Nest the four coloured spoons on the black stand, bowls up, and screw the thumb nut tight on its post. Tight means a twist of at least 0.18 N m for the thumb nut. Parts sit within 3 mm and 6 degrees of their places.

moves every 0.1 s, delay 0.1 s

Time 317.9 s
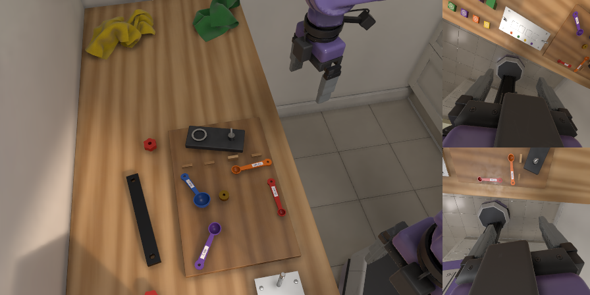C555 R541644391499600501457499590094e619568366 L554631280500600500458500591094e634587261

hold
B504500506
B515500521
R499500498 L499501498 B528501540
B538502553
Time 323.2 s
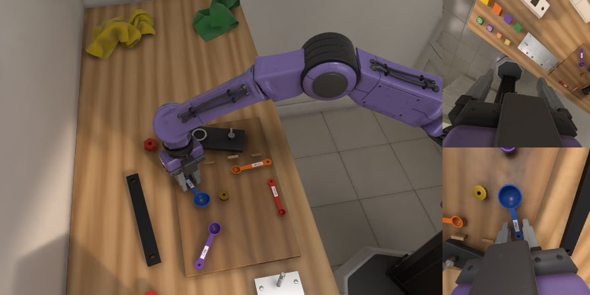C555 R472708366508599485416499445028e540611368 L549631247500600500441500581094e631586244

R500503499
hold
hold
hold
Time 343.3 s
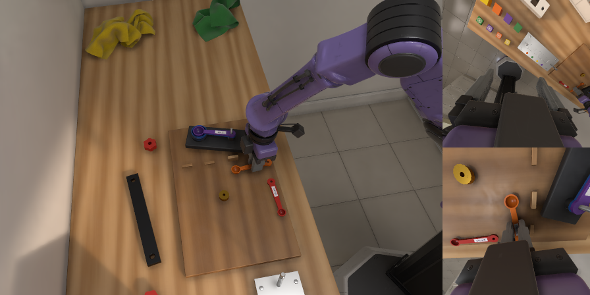C555 R515709380492600498470499595013e558585354 L549631247500600500441500581094e631586244

R494481506500503499500
R486471514501508499500
R478466523501513498500e501501487
R469466530501518497500
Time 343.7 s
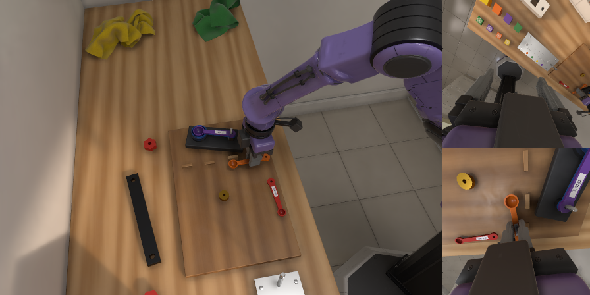C555 R513704382493600499474499597013e559584353 L549631247500600500441500581094e631586244

R463468535501521496500
R460472537500521497500
R461476535500520497500
R466481530500518498500
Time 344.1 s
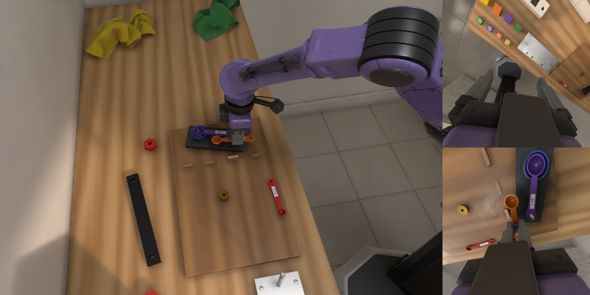C555 R502694393497600500495499600013e556587351 L549631247500600500441500581094e631586244

R471486524501514498500
R479493516501509499500
R487500510
R493505504500502500500
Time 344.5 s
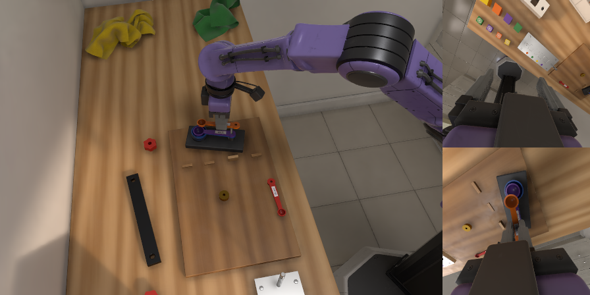C555 R493690400499600501510499599013e551592356 L549631247500600500441500581094e631586244

R497507502
R499506500
R499505500
hold
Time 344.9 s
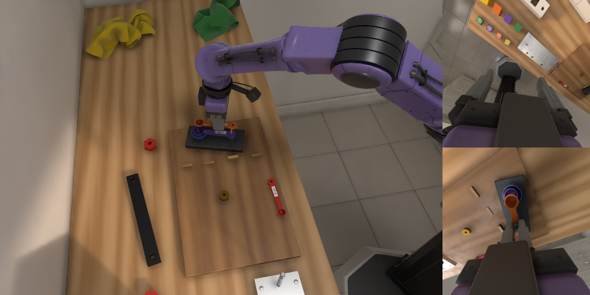C555 R492692401499600501511499599013e549594357 L549631247500600500441500581094e631586244

hold
R500501500
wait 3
R500501500502500500500
R499502500505499500500
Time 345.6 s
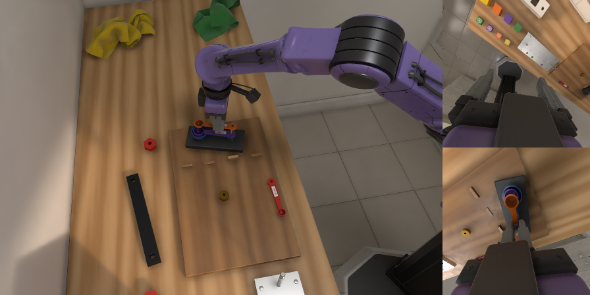C555 R491693401499600501511499599013e549595357 L549631247500600500441500581094e631586244

R498503500506499500500
R498504500e496507488
R499503500e497506492
Re498504496
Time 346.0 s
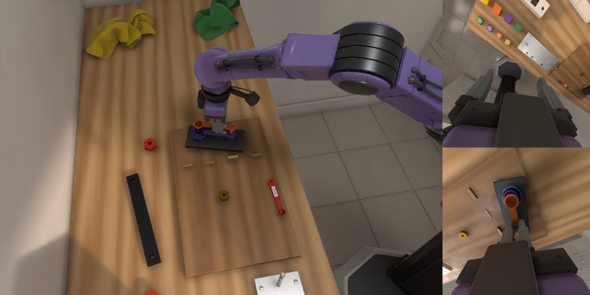C555 R491694401499600506510494599013e548596354 L549631247500600500441500581094e631586244

R500502501
R501502501
R501504501
R500505500
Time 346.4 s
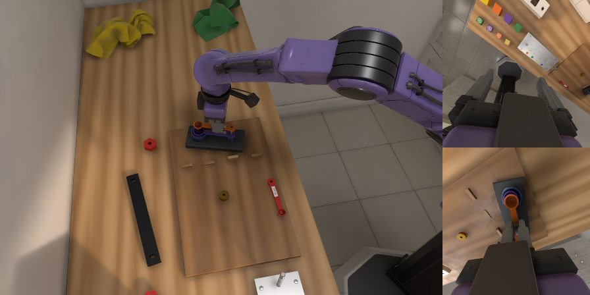C555 R491694401499600507510494599013e548597353 L549631247500600500441500581094e631587244

R500507500
R500508499
R500508500
R500508500
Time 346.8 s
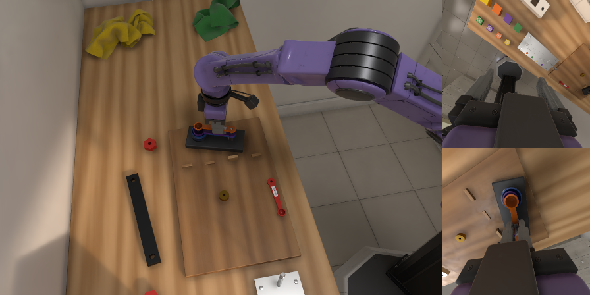C555 R491696401499600507510494599013e547598354 L549631247500600500441500581094e631587244

R500507500
R500506500
hold
hold
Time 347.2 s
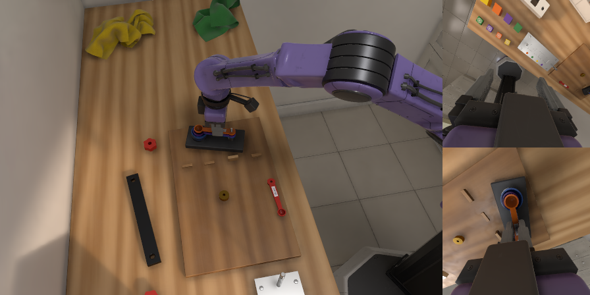C555 R491699401499600507510494599013e546599354 L549631247500600500441500581094e631587244

hold
hold
R501499500500500500515
hold
hold
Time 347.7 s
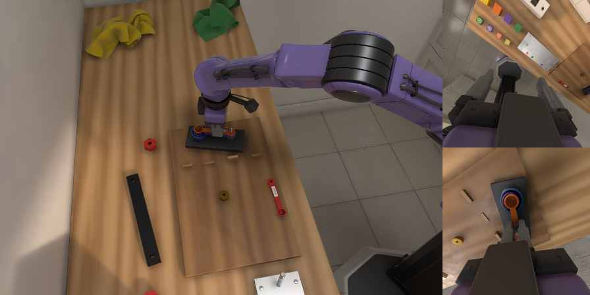C555 R491699401499600507510494599015e546599354 L549631247500600500441500581094e631587244

R500500500
R500497500500499500500
R502488498500496499500
R505480493500491499500
R512478485500481499500
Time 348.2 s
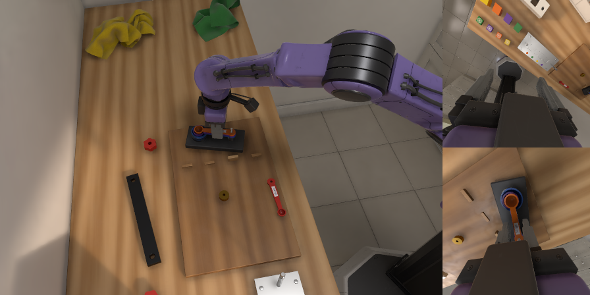C555 R491698401499600506509494599028e547598354 L549631247500600500441500581094e631587244

R519482476499470500500
R527488468498461499500
R532494464498456499500e528471491
R534498463498454499500e529473493
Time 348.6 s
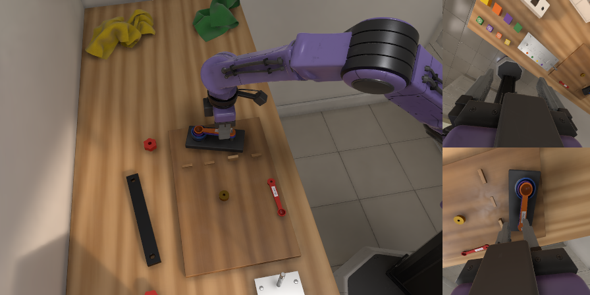C555 R496692395498600506483494598028e553591352 L549631247500600500441500581094e631587244

R535501463498453499500e528475496
R534502462498453499500e528476500
R534502461498452499500e528478503
R534501461497452499500e528479505
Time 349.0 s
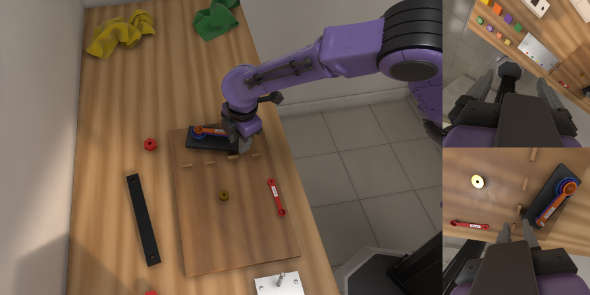C555 R506692383497600502438496578028e562582350 L549631247500600500441500581094e631587244

R534500461497452499500
R534500462497452499500
R533503463497453500500
R532509466497454500500
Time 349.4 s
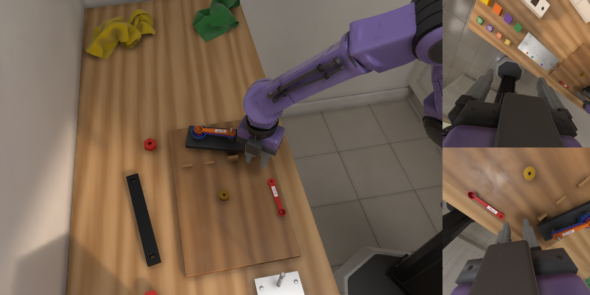C555 R516693371497600498407498537028e571576352 L549631247500600500441500581094e631587244

R528515471497458500500
R520520480498466499500
R512521488499476499500
R505515494499486500500
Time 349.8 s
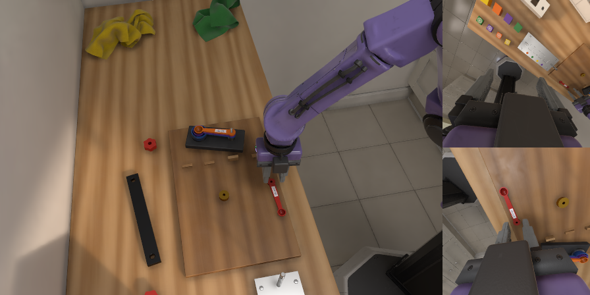C555 R525696361499600495400499491028e574574356 L549631247500600500441500581094e631587244

R502509497
hold
hold
hold
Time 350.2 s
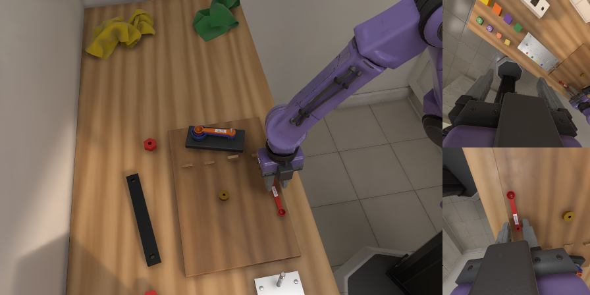C555 R526700360500600494402499479028e572575359 L549631247500600500441500581094e631586244

hold
R499507500
R499515500
R499520500
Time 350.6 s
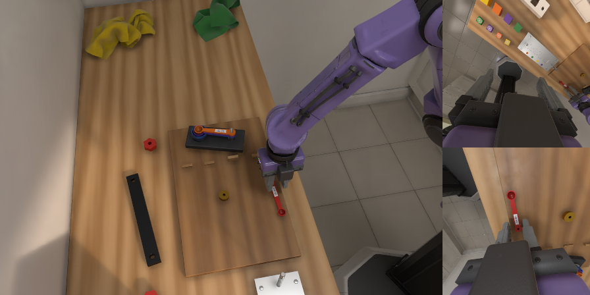C555 R526701360500600494402499479028e571575359 L549631247500600500441500581094e631586244

R499520500500501500500
R500517500
R501513500
R501509500500500500500
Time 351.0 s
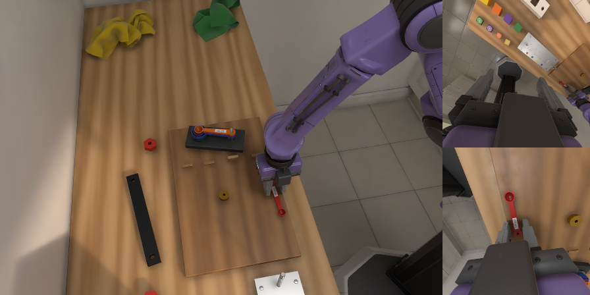C555 R526707360500600494402499480028e566578360 L549631247500600500441500581094e631586244

R501506500
R501505500
R501504500
hold
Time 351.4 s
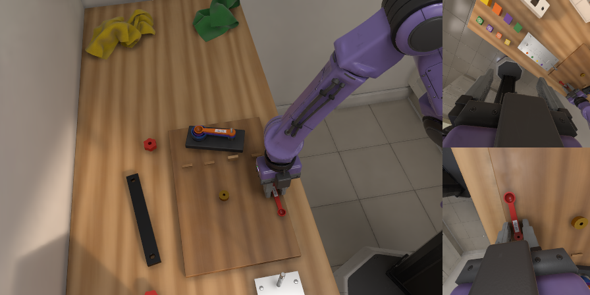C555 R526709360500600494402499480028e564580360 L549631247500600500441500581094e631586244

hold
hold
hold
R500500500500500500472
hold
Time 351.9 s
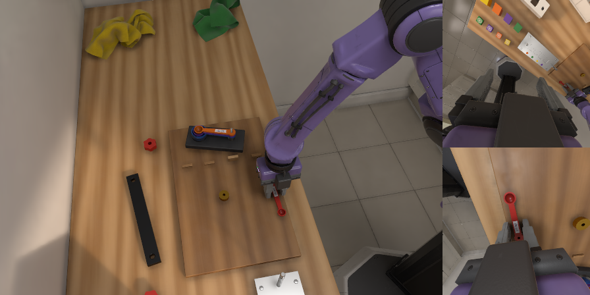C555 R526710360500600494402499480028e564580360 L549631247500600500441500581094e631586244

hold
hold
R499495501500502500500
R497486504500505500500e510493494
R493479509501513500500
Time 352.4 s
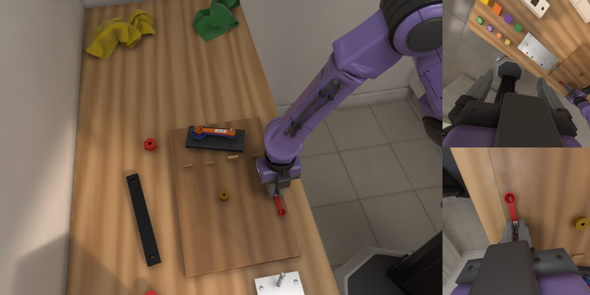C555 R526709360500600494402499480014e564580360 L549631247500600500441500581094e631586244

R487476516501523500500
R481479522501533500500
R476483528501541500500
R473487533501545499500
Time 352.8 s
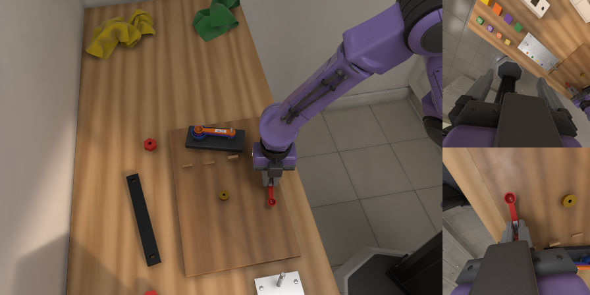C555 R522702365499600495400499505014e567577357 L549631247500600500441500581094e631587244

R471488535501547499500
R470486535502547500500
R470484534502548500500
R469483533502548500500e484513487
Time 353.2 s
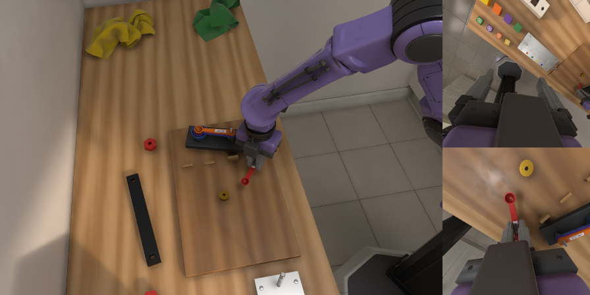C555 R513699376498600497415500553014e565579355 L549631247500600500441500581094e631586244

R469484533501548499500e482516489
R469486533501548499500
R470488534501547499500
R471488534501547499500
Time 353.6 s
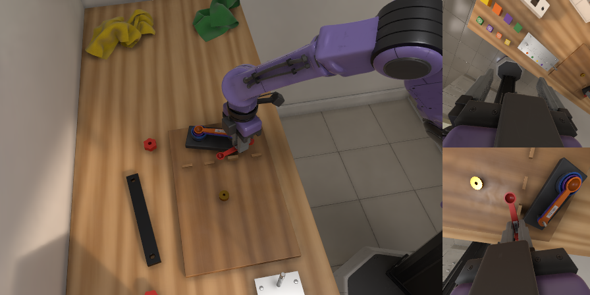C555 R504694386498600500453499588014e559584352 L549631247500600500441500581094e631586244

R473488533500545499500
R477490530500539499500
R482494525500530500500
R487499518501520500500
